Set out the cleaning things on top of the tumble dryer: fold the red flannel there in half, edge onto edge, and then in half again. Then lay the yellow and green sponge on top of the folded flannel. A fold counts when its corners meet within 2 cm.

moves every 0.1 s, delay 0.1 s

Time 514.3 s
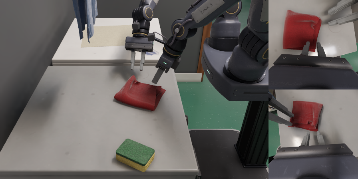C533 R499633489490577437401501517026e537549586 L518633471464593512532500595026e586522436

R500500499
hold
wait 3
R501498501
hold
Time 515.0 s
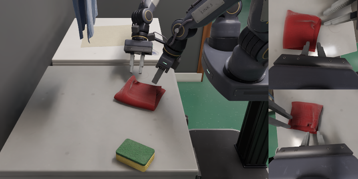C533 R498634487489577437401500517026e536550584 L518633471464593512532500595026e586522436

hold
hold
R501503499507502498494 L502501501500500501500
R501506498515503496490 L503503501500500502500
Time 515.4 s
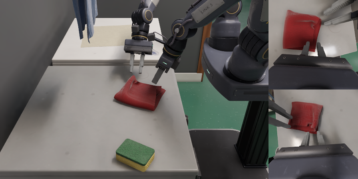C533 R498634487489577437401500517026e536550584 L518633471464593512532500595026e586522436

R501505498519504495500 L504504501500500503500
R501505499519504495486 L505504501
R501506500519505495500 L504504501500500502500
R501506500519504495500 L504504501500500503500
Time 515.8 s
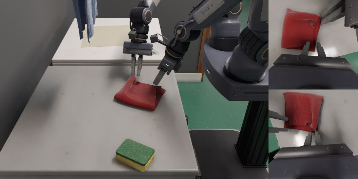C533 R499637486492591460403502523012e539545569 L519635471462592512532501595026e585522437

R501505499519504495500 L504504502500500503500
R501505499518504495495 L504503502500500503500
R501504500518504496500 L504503501500500502500
R502504500518504496500 L504504501500500502500
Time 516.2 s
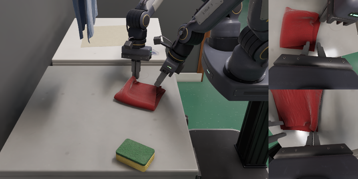C533 R499639485497599486404502529003e541547553 L520637471458590512532502595026e585521440

R502506499511503497500 L504504501500500503500
R501509499504501499500 L504504502
R500507501 L502505503
R500504501 L499506502e490505498
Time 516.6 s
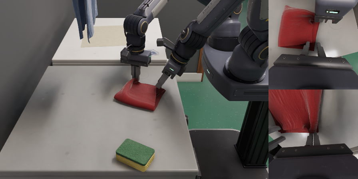C533 R499642485500600500405500532003e542553543 L521638471455589512532503595026e583521441

R500502501 L499505502e492504499
L500502501500500501491e495503499
L500500499e498501499
L500500498500500500484
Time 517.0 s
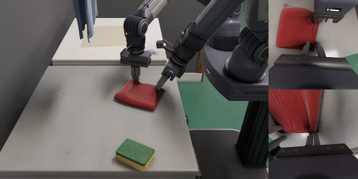C533 R499643485500600500405500532003e541553543 L521640472454588512532503595026e581522440

R501502501 L500500497
L499499497500500500481
L499499497
L499499498500500500495
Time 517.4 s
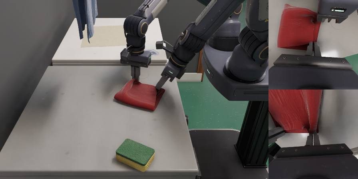C533 R499643485500600500405500532003e541553543 L520640470455588512532503595005e581522440

L500499497
L500499497
hold
hold
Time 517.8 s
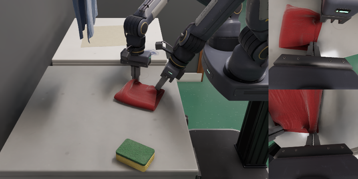C533 R499643485500600500405500532003e541553543 L520640469455588512532503595002e581521440

hold
hold
hold
L501500501
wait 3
L502496501
L503492501
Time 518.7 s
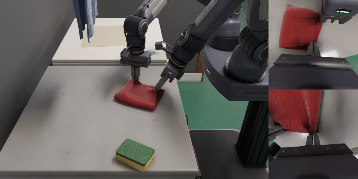C533 R499643485500600500405500532004e541553543 L520640469455588512532503595002e581522440

L505492500498500500500
L507496499497500499500
L507500498
L507503499
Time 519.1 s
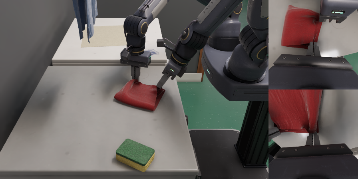C533 R499643484500600500405500532004e541553543 L521638468455589510532505595002e584519443

L506503499
hold
hold
hold
R501496503500500500507
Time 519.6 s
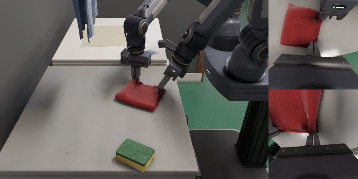C533 R499643484500600499405500532004e541553543 L522638468455589510532505595002e584519443

R501490503499500501521
R500484503494497503500
R500479502488495504532
R499476501484494505500
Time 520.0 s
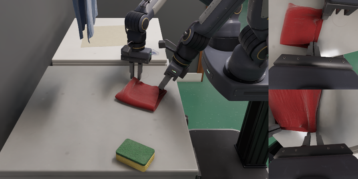C533 R499638485498600494404500529026e542550546 L523639468456589510532505595002e585519443

R499479498485495505500
R500486498490497503500
hold
hold
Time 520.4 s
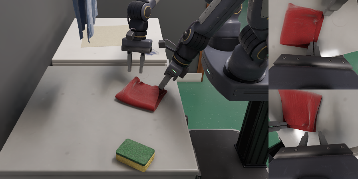C533 R498631484494597477403500524036e543543557 L523639468456589510532505595002e584519443

hold
hold
hold
R501500501
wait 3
R503503497498502493503
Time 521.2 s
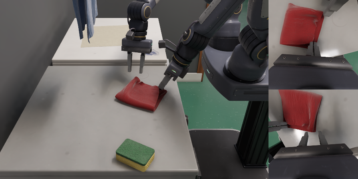C533 R498632484494597477403500524036e543543557 L523639468456589510532505595002e584519443

R506508493496504487500
R506512493495504484500
R505513495494504485500
R504512498494504485500
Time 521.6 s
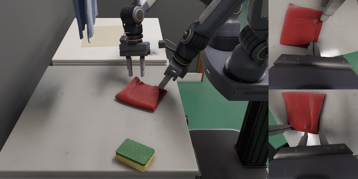C533 R500635482510595472406519528039e538550557 L523639468456589510532505595002e584519443

R504511500495503487500
R503509500497501492500
R502506500
L502499499
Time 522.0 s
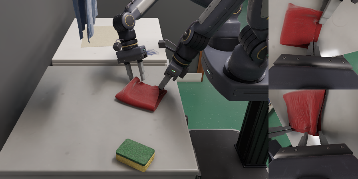C533 R501640481524591466411534530039e533558559 L523639468456589510532505595002e584519443

R501500501 L504498498500501500500
L505499498
L505500499
L504501499
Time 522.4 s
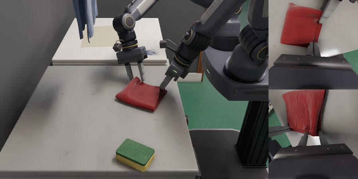C533 R501641481524591466411534530039e533559559 L524639467456589511533505594002e586519443

R501499501
R501499501500500500497
hold
hold
R501499501500500500509
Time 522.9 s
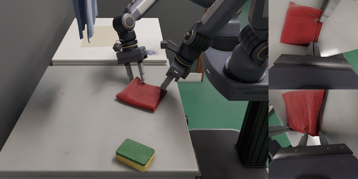C533 R501641481524591466411534530039e533559559 L524639466456589511533505594002e586519442

hold
hold
hold
hold
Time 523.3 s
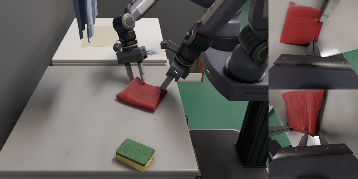C533 R501641481524591466411534530038e533559558 L524639466456589511533505594002e586519442

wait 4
R501499500
hold
hold
hold
L501499504500500500512
L502499507499500500524
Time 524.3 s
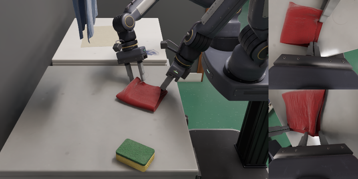C533 R501641481524591466411534530038e533559558 L524639467456589511533505594002e586519442

L503499508
L504498507
L502494504
L499490502
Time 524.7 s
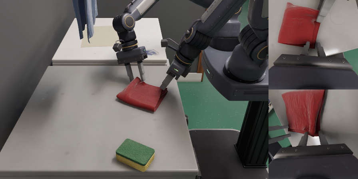C533 R501641481524591466411534530038e533559558 L525638469456589510533506594026e586519443

L495489499500499499500e507496506
R501499501 L493491498499499497500e503499501
L493493498499500495500e500502495
L492496498500500495500
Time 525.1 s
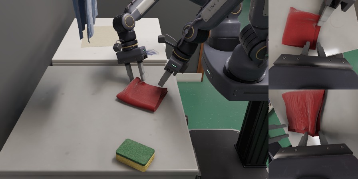C533 R501640481524591466411534530038e533559558 L523634469458590509532506595026e589517444

L490498498500500495500
L493499499
hold
hold
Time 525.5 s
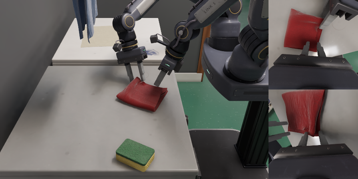C533 R501641481524591466411534530038e533559558 L519634468464593509532503595026e587519442

hold
hold
L504507499
L507513498
L505513499
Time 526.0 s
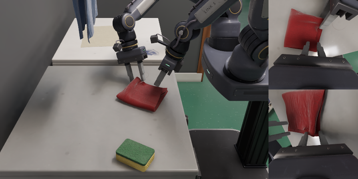C533 R501640481524591466411534530038e533559558 L520635467464593509532504595026e586519442

L501509501
L499505502
L499502501500500500491
L500500499
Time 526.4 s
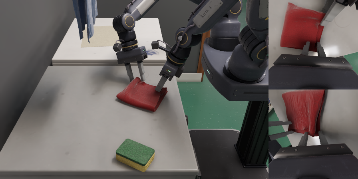C533 R501640481524591466411534530038e533559558 L521639467464593509532504595026e582520443

L500500498500500500490
L500499497
L500499497500500500492
L500499497
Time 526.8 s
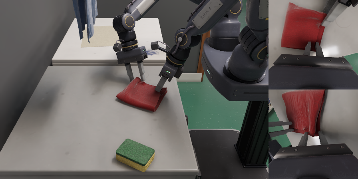C533 R501640481524591466411534530038e533559558 L520640466464593509532503595016e582520442

L499499498500500500495
L499499497
L500500498
L500500499
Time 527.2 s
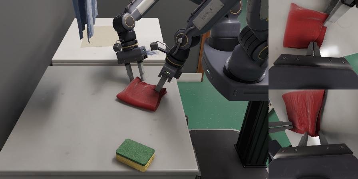C533 R501640481524591466411534530038e533559558 L520639465464593509532503595003e582521441

hold
hold
hold
L501496500
R501498501 L502491501
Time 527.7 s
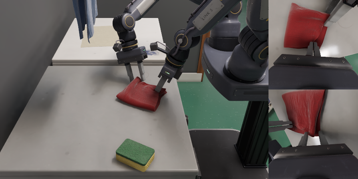C533 R501640481524591466411534530038e533559558 L520639464464593509532503595003e582521441

R501494501 L502488501499501500500
R500490502 L503487502499502500500
R499485503501500503500 L504487502500503500500
R499482503502500507497 L506488503500503500500
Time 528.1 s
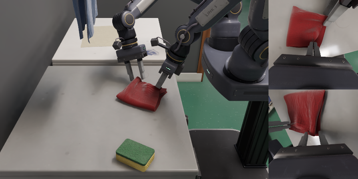C533 R501638481524591466411534530038e533558559 L520635464464593509534504594003e587520440

R501481501503500510500 L507491503500504500500
R503483500504500510500 L508494504500504499500
R504489499504500510500 L508499504500504499500
R504494497503500508500 L506502504499504500500
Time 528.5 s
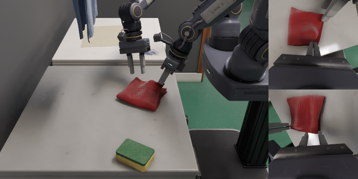C533 R501631481511595471407520531035e538550558 L523632465466593511539503592003e592519440

R503497498501500505500 L504502503499503500500
hold
hold
hold
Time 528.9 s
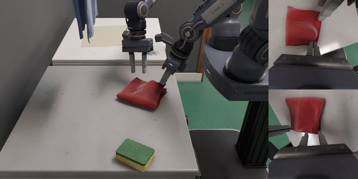C533 R502630481505596472406514532035e541546557 L524633466466593512542504591003e592519440

R501499501499500497500 L502501500499500495500
R500499501499500495500 L504503500498501490500
R499500502498500494500 L504505502498501487500
R499501502498500494500 L504506502498501487500
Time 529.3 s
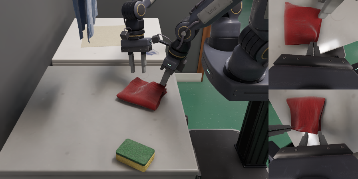C533 R501630481509595471407519531035e540547557 L525634466475596511543501590003e590520439

R499500502498500494500 L503507503497501488500
R500499501498500494500 L503508503497501490500
R500500501497500493500 L502508503498500494500
R500500502497500494500 L501507503500500498500
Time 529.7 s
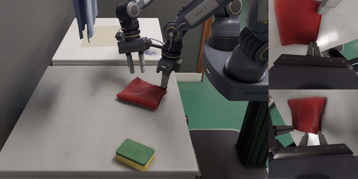C533 R501630481518593469409528531035e537551558 L526637467491599507544497590003e581523438

R500499502498500494500 L501506503
R500499501498500494500 L502504503
L501502502
L501501502
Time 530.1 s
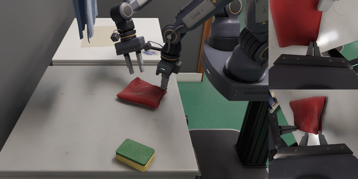C533 R500630481526590466412537530035e534556559 L526639467492599508544497590003e578524438

R501499501
hold
L501500502500500500511
L502500504
L503500506500500500521
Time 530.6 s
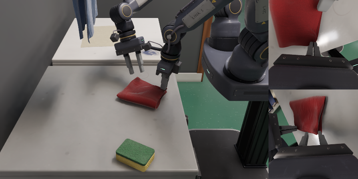C533 R500631481527590465412537530035e534556559 L526639468492599508543497590004e578524438

L504500507
L504499506
L503497504
R501499501 L501495502
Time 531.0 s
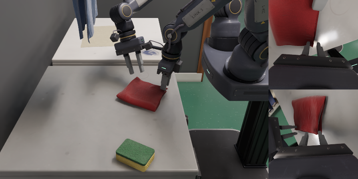C533 R500631481526590465412537530035e534556559 L527639470492599508543497590024e578524439

L500491502
L499489502
L500491501
hold
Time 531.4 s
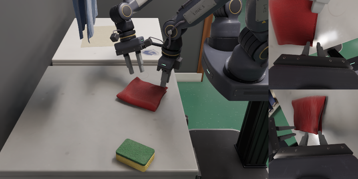C533 R500630481526590466412537530035e534556559 L527636470492599508543497590024e580523439

hold
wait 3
L500499501
hold
hold
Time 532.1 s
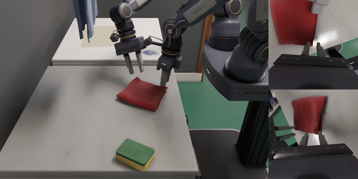C533 R500631481526590465412537530035e534556559 L526636470492599508543497590024e581522439

hold
R506503497502502498486 L501503501500500502500
R512507494503504497474 L502506502501500504500
R515509492504505496500 L503507502501500505500
R513508493504505496465 L503506502501500504500
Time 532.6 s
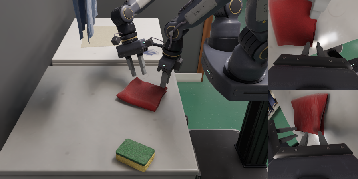C533 R503633479528590467414539534035e534556557 L527638470488599508543497590024e580523439

R510508495503503497500 L502505502
R506508498502502498500 L502504502500500501500
R501507502 L501502502
R497506504501501500500 L501500501
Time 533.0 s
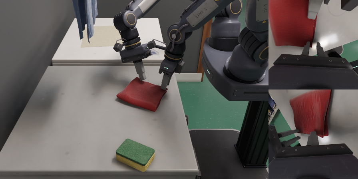C533 R506636477530590470418541540000e535558554 L527640471485599509543498590024e580523439

R494504506502500503500
R492502507503500506500
R491501507504500508500
R490502507505500509500
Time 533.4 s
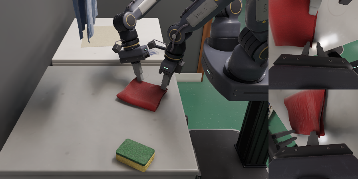C533 R503638480525593473416535541000e535558553 L527640471485599509543498590024e580523439

R491502506506499509500
R493502506505499508500
R495502504503500505500
R498502503
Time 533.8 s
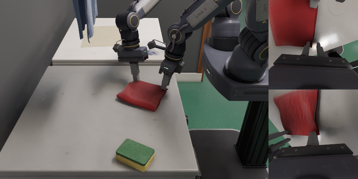C533 R499639482514597480412522542000e537555551 L527640471485599509544498590024e580523439

R499501502
hold
hold
hold
R501491501 L501492501500500500503
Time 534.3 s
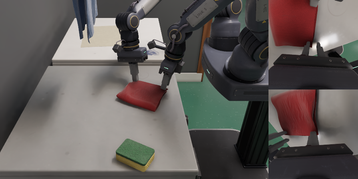C533 R499640482514597480412521543000e537555551 L527640471485599509544498590024e580523439

R501483501 L501484500500500500507
R504474504500500501500 L499477497
R507470508499500502500 L497474491500500500515
R514473518497501505500 L493480478499501499500
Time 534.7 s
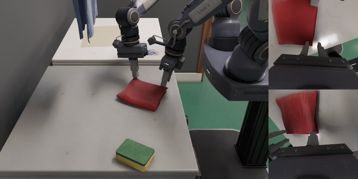C533 R499634482513597480412521543000e539552552 L527634470485599509544498590031e585521440

R521479528496501508500e518462539 L489488465498501498509
R525484534495501509500 L487495456498501497500
R526485535495501510500 L485497452498501497508
R526487535495502509500 L485497451498501497500e493510486
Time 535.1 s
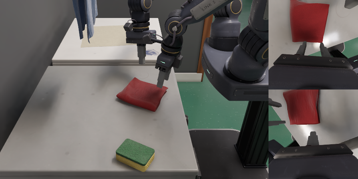C533 R506625492503597475411514543000e546537566 L523629457488599508545498589048e588521438

R527487535495502509500 L484496450497501497509
R526488533496501509500 L485497452497501497500
R523488531496501508500 L484497451497501498508
R520489526496501506500 L484497450498500498500
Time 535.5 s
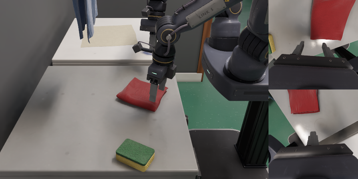C533 R516619506489594468411505545000e560524581 L516628436493600505546499589065e585525432

R516492521497501505500 L484497450498500497509
R510496512499500503500 L485497451497501497500
L485497452497501498506
L484500451498501498500
